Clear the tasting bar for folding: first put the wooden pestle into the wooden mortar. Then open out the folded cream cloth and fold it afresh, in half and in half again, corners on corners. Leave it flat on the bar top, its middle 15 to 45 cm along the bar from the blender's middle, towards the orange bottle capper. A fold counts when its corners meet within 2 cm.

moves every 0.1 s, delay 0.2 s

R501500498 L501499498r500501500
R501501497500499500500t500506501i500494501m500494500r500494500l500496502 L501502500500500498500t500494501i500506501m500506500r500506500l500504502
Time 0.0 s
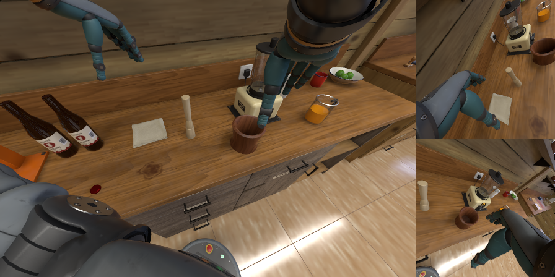C550 R526541310500600500543500590096t515488623i521606624m504606625r487607622l472604602e574507255 L443537344500600500458500409096t515512623i521394624m504394625r487393622l472396602e398526279

R502504495500497500500t500511501i500489501m500488500r500488500l500491504 L501505503499499495500t500489501i500511501m500512500r500512500l500509504
R503507494500495500500t500511501i500488501m500488500r500488500 L501510506497497490500t500488501i500512501m500512500r500512500
R505510492500494500500t500512500i500488500m500488500r500488500 L501514509496496486500t500487500i500512500m500512500r500512500
R506513490500492500500t500512500i500489500m500488500r500488500l501494503 L500516510497496485500t500488500i500511500m500512500r500512500l501506503
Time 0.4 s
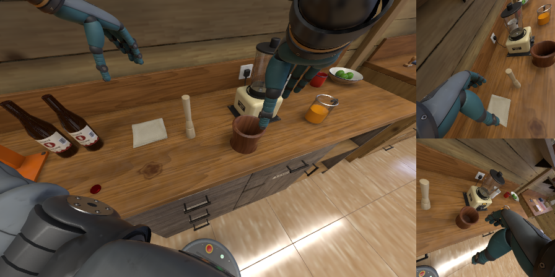C550 R527542309500600500539500592082t515498624i521595626m504596625r488596622l472597606e576508255 L443539346508600498459501409082t515502624i521405626m504404625r487404622l472403606e397529281

R507515488500491500500t500512500i500489500m500488500r500488500l501490503 L500517510497496485500t500498500i500500499m500501500r500506500l501507503
R508515487500491500500t500512500i500489500m500488500r500488500l501488502 L501517510496497484500t500490500i500504500m500503500r500506500l501510502
R508515488500490500500t500505500i500498500m500499500r500495500l500491501 L502517511496497484500t500497500m500503500r500502500l500506501
R507515488500490501500t501514498i500494499m500497499r500496500l500493500 L502518511496496484500t500496500i500506500r500503500l500503500
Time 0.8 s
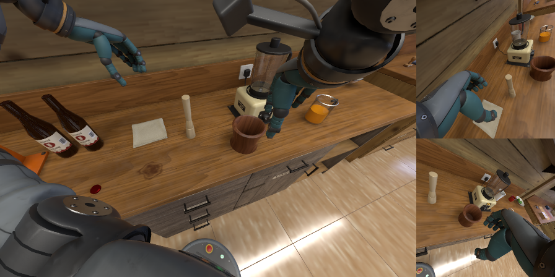C550 R530549305500600500527500596054t515512624i521581626m504581625r488581622l473586609e583513252 L444546351532594493465505406066t515493625i521412625m504411625r488414622l473412609e396544285

R507516488500490501500t500501500i500497500m500497500l500497500 L501518510496496484500t500498500i500502500m500501500r500501500
R507516488500490500500t500503500i500496500m500497500l500497500 L501518510496496484500t500487499i500506500m500503500
R507515488500490500500t500512498i500491499m500494499 L501518510496496485500t499500500i500501500m500502500
R507515487500490500500t500502500i500498500m500499500 L502518509496496485500t500503500
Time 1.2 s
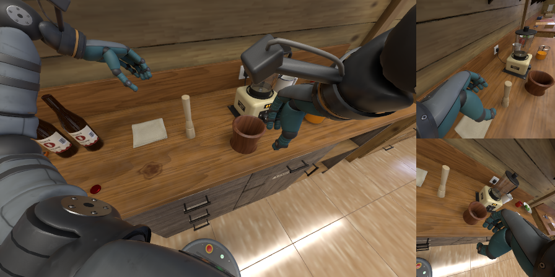C550 R532556300500600500511500599043t515518624i521576625m504578625r488577622l473580609e591519248 L445554356555583490473507404053t515485624i521418625m504416625r488417622l473415609e400562291

R507516487500490500500t500496500i500502500 L503518509496496485500t500507500i500498500
R507516488500490500500 L504517508496496484500
R507516488500491500500 L506516507496496484500
R507516488500491500500i500501500 L508516505497496484500
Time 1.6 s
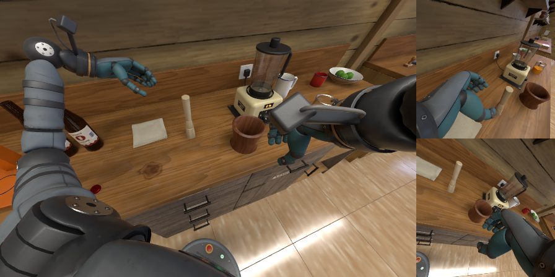C550 R535563296500600500496500600042t515519624i521575625m504576625r488577622l473579609e597526242 L447561361574567489480506402055t515488624i521418625m504417625r488417622l473415609e405574291

R508516488500490500500 L510515502497496484500
R508515488500490500500 L513514500496497484500
R507515488500490500500 L516513499496497485500
R506515489500491500500 L517514499496496484500
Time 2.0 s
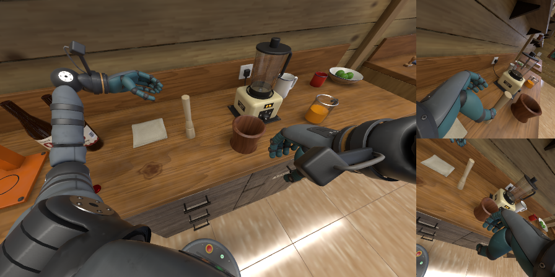C550 R539571290500600500479500598044t515518624i521576625m504576625r488577622l473579609e602534235 L453568363590543491488504401056t515489624i521418625m504417625r488417622l473415609e411586289

R506514489500492500500 L516513498496496484500
R505511491500493500500 L515511497496497486500
R504508493500494500500 L512508497497497489500
R503505495 L508505498499498493500
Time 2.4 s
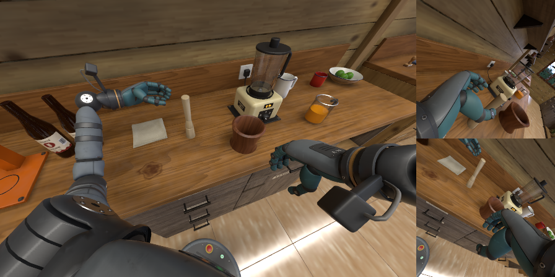C550 R541576287500600500469500595044t515518624i521576625m504576625r488577622l473579609e605539229 L459572363597523493493501400056t515489624i521418625m504417625r488417622l473415609e418597285

R502502497500499500500
hold
hold
hold
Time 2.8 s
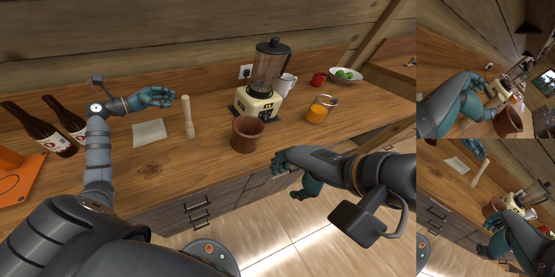C550 R541577286500600500466500594044t515518624i521576625m504576625r488577622l473579609e606540227 L461574363598517495495500400056t515489624i521418625m504417625r488417622l473415609e420600284

hold
R500500498 L501499497
R500500497
hold
R501499498 L500499498
R501499499
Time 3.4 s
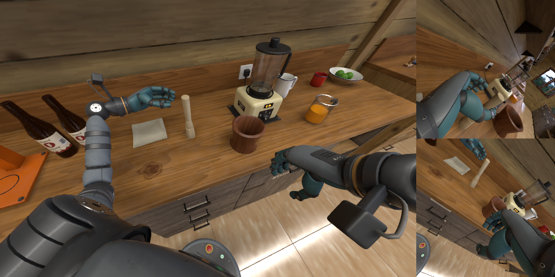C550 R541577286500600500466500594044t515518624i521576625m504576625r488577622l473579609e606540227 L461573363598517495495500400056t515489624i521418625m504417625r488417622l473415609e420600283

hold
L506500498
L515502498
L522504498
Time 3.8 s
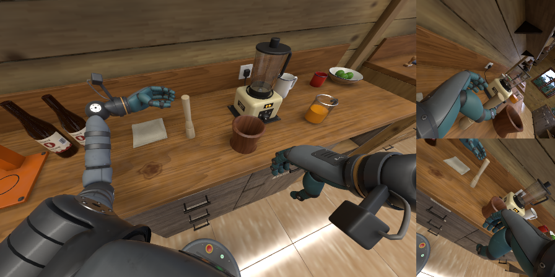C550 R541577286500600500466500594044t515518624i521576625m504576625r488577622l473579609e606540227 L462574363598517495495500400056t515489624i521418625m504417625r488417622l473415609e421600283

L526505498
L526504498
L522504497
L514503498
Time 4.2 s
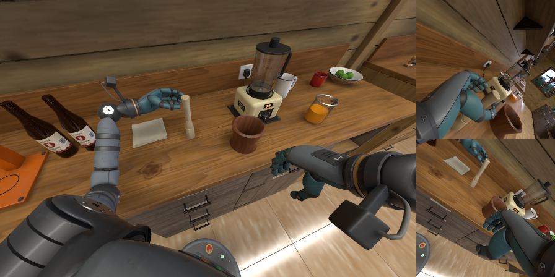C550 R541577286500600500466500594044t515518624i521576625m504576625r488577622l473579609e606540227 L473576362598517495495500400056t515489624i521418625m504417625r488417622l473415609e424603283

L506501498
hold
hold
hold
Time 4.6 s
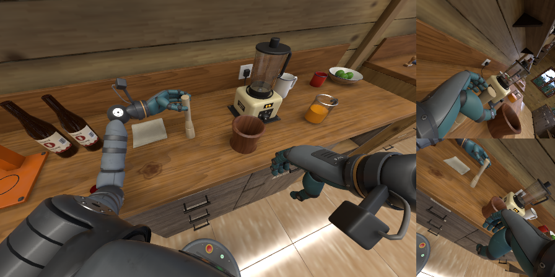C550 R541577286500600500466500594044t515518624i521576625m504576625r488577622l473579609e606540227 L476577362598517495495500400056t515489624i521418625m504417625r488417622l473415609e426604282

hold
Lt500496500i500503500m500503500r500503500l500503500
Lt500495500i500505500m500505500r500505500l500505500
Lt500495500i500505500m500505500r500505500l500505500
Lt500496500i500505500m500505500r500505500l500505500
Lt500496500i500505500m500505500r500505500l500505500
Lt500496500i500505500m500505500r500505500l500505500
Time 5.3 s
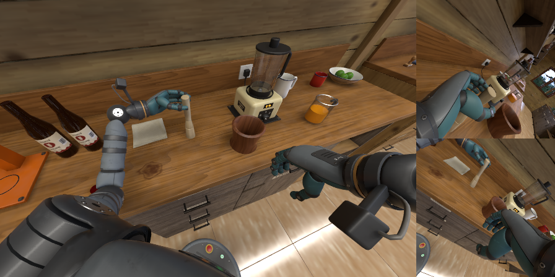C550 R541577286500600500466500594044t515518624i521576625m504576625r488577622l473579609e606540227 L476577362598517495495500400044t515483624i521424625m504424625r488423622l473422609e425604282

Lt500496500i500505500m500505500r500505500l500505500
Lt500496500i500505500m500505500r500505500l500505500
Lt500496500i500505500m500505500r500505500l500505500
Lt500496500i500505500m500505500r500505500l500505500
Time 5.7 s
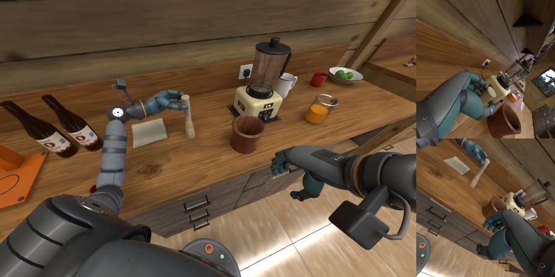C550 R541577286500600500466500594044t515518624i521576625m504576625r488577622l473579609e606540227 L476577362598517495495500400033t515478624i521431625m504430625r488430622l473428609e425604282

Lt500496500i500505500m500505500r500505500l500505500
Lt500496500i500506500m500506500r500505500l500505500
Lt500496500i500506500m500506500r500505500l500505500
Lt500501500i500506500m500501500r500501500l500505500
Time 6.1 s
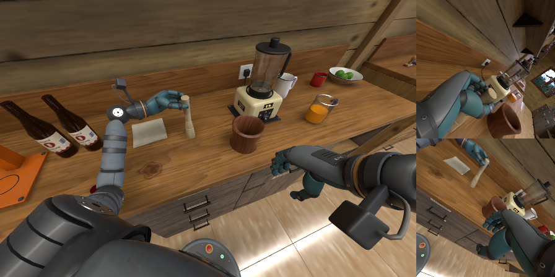C550 R541577286500600500466500594044t515518624i521576625m504576625r488577622l473579609e606540227 L476576362598517495495500400024t515475624i521436626m504435626r488435622l472434609e425604282

Lt500494499i500502499m500501499r500501500l500505500
Lt501485496i500505498m500503498r500502499
Lt502477494i500507497m500505498r500503499
Li499509497r500504499
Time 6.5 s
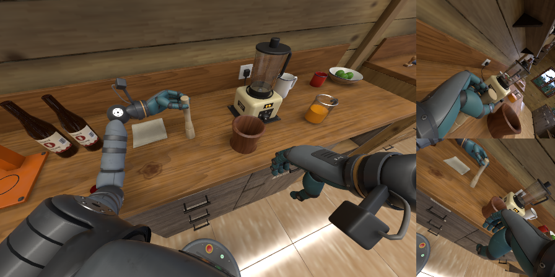C550 R541577286500600500466500594044t515518624i521576625m504576625r488577622l473579609e606540227 L476577362598517495495500400021t515474624i521438626m504437625r488436622l472440609e425604282

Li499508497m500505498r500505498l501503499
Lt500490497i499507498m500504499r501505499l502505499
Lt499495499i500505499r500501500l502506498
Lm500502500
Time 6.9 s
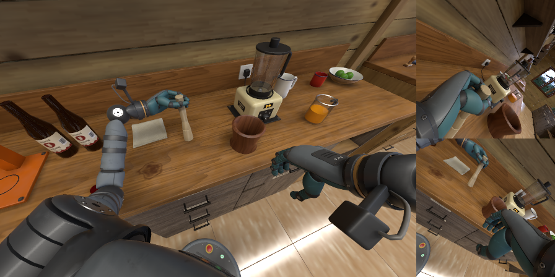C550 R541577286500600500466500594044t515518624i521576625m504576625r488577622l473579609e606540227 L476577362598518495495500400000t517459621i520446623m504443623r488441620l472439609e426604282

Lt499495499i500505499m500502500r500500501
L500497499t499493498m500502500
L500489499i500505499m500502500r500501500
L501481499t499492497m500502500r500502499
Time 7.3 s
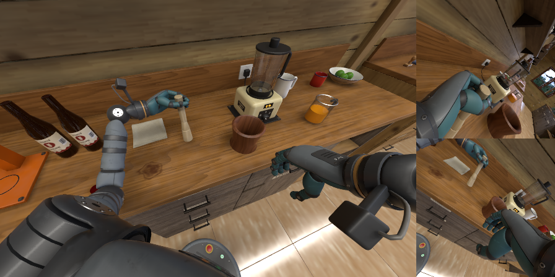C550 R541577286500600500466500594044t515518624i521576625m504576625r488577622l473579609e606540226 L476576362598517495495500400000t516460622i520448623m504446623r488441621l472441609e425603283

L501477498t502490496i500507498m500502500l499497501
L500479498m500502500l499497501
L500487498t500504503i500501501m500501502r500503501l499502501
Li500502501m500501502l500503501
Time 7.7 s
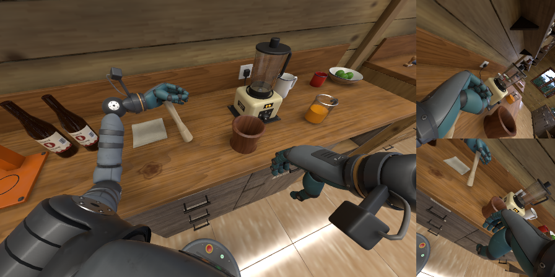C550 R541577286500600500466500594044t515518624i521576625m504576625r488577622l473579609e606540227 L476568362598517495495500400000t515457621i521448624m504448623r488443620l473442608e423600286

Lt500502503m500502502r500503501l500504500
Lt500498501m500501500r500504500l500503500
Lt500496501i500501500m500501500
Lt501494498i499504499m500502499
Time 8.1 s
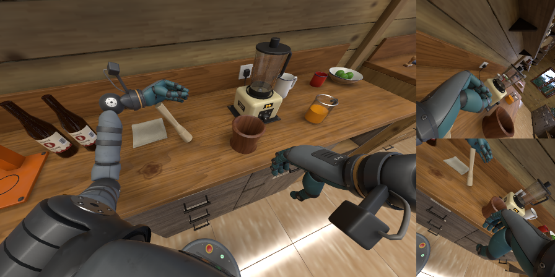C550 R541577286500600500466500594044t515518624i521576625m504576625r488577622l473579609e606540227 L476567362598517495495500400000t515460625i521449626m504450625r488447622l472446609e423600286

Lt502487495i499508497m500503498
hold
Lt501492497i500505498m500502499
Lt501497499i500503499m500500501
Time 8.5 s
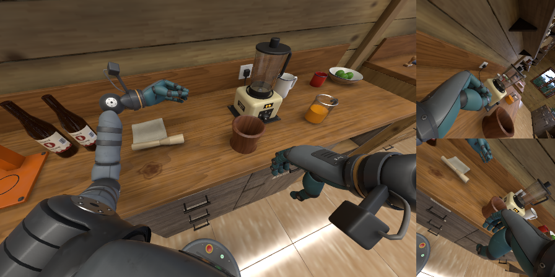C550 R541577286500600500466500594044t515518624i521576625m504576625r488577622l473579609e606540227 L476567362598517495495500400000t515457624i521449626m504451624r488449621l472447609e423600286

Lt500498499i500503499
Lm500501500
Lm500501499
Li500502499
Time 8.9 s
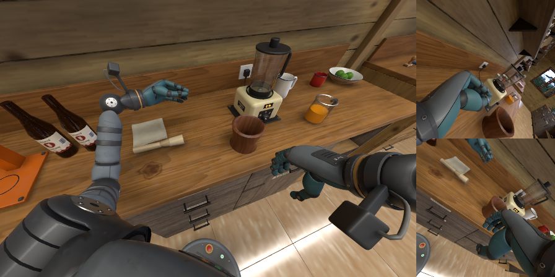C550 R541577286500600500466500594044t515518624i521576625m504576625r488577622l473579609e606540227 L476567362598517495495500400000t515459624i522449626m504451625r488449621l472447609e423600286

Lt500504501i500493502m500496501r500501499
Lt500519503i502475504m500481504r502510490l503504498
Lt499538503i502462502m501461504r503517470l509515484
Lt501542500i502455496m502452499r502512454l509517464
Lt501535496m502466497r500500458l503508457
Lt501520495r500494477l499499469
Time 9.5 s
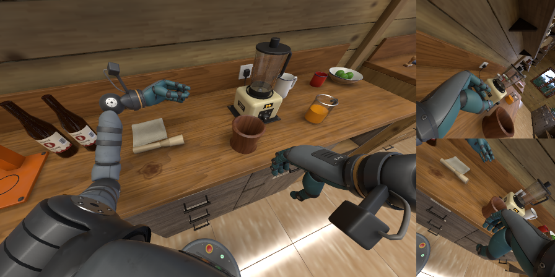C550 R541577286500600500466500594044t515518624i521576625m504576625r488577622l473579609e606540227 L476567362598517495495500400049t514485628i524420629m504422630r490464600l479458599e423600286

Lt500510497i500491497m501492498l499497488
Li500494498r500499498l500500498
Lt500495501i500498499m500500499l500499498
L496501496500499503500t500487502i500505500m500508500
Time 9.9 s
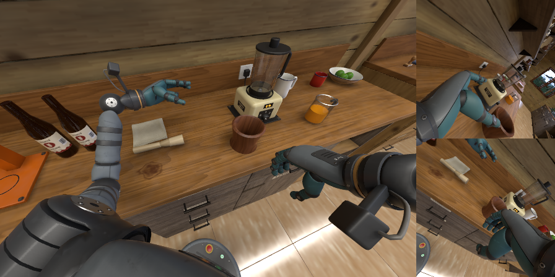C550 R541577286500600500466500594044t515518624i521576625m504576625r488577622l473579609e606540227 L476567362598517495495500400096t515511623i524399626m506396626r490460567l479462562e423600286

L491503494499499507500t500484501i500510500m500512500l500499498
L485506492499498511500t500487500i500506499m500512500
L480509489499497514500t500489500m500512500
L477511488498497516500t500488500i500505499m500512500
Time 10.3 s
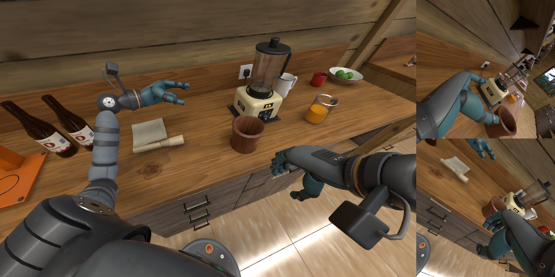C550 R541577286500600500466500594044t515518624i521576625m504576625r488577622l473579609e606540226 L473568361597524496496499400077t515498625i523407627m506404625r490460566l479461560e419598285

L477511488498497517500t500492500i500510500m500512500
L478511488498497517500t500495500i500511500m500511500
L478511488498497516500t500497500i500510500m500505500
L478510488498497516500i500504500m500504500
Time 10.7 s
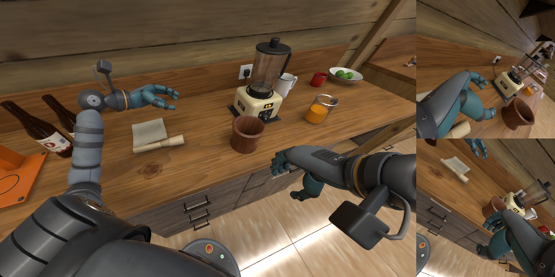C550 R541577286500600500466500594044t515518624i521576625m504576625r488577622l473579609e606540227 L463574356588547500502496400053t515486624i523415626m506419625r490460566l479461560e411594280

L478510488498497517500t500497500i500505500
L479511488498497517500i500502500m500502500
L479511488498497517500t499500500
L479511488498497516500t500499500i500501500
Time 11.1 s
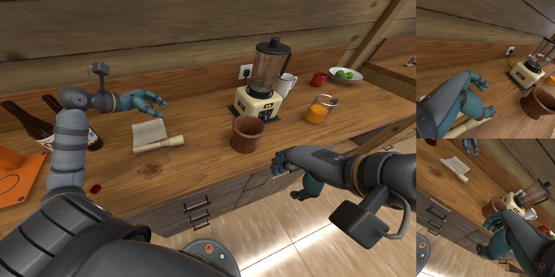C550 R541577286500600500466500594044t515518624i521576625m504576625r488577622l473579609e606540227 L452580352574567502508494401044t515483625i523423626m506424625r490460566l479461560e406590276

L479512488499497516500
L480513489499497517500
L482515489498497517500
L484517490498497517500
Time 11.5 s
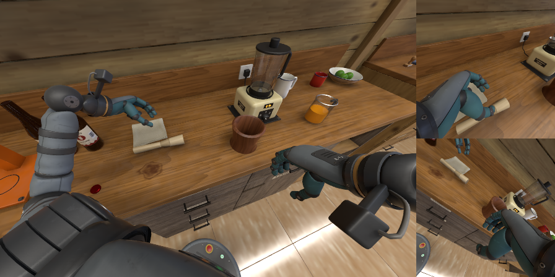C550 R541577286500600500466500594044t515518624i521576625m504576625r488577622l473579609e606540227 L442586347555583504515495401042t515482625i523424626m506425625r490460566l479461560e403588272

L485518491498497517500
L486520491498497516500
L488522492498497516500
L489524493498497517500
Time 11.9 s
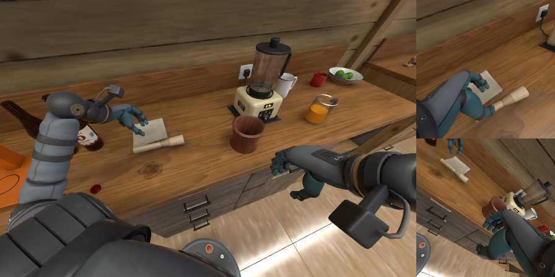C550 R541577286500600500466500594044t515518624i521576625m504576625r488577622l473579609e606540227 L434594344532595503521496402042t515482624i523424626m506425625r490460566l479461560e401587268

L490524494498497517500
L492520494498497514500
L494515495499498510500
L496508496500499506500
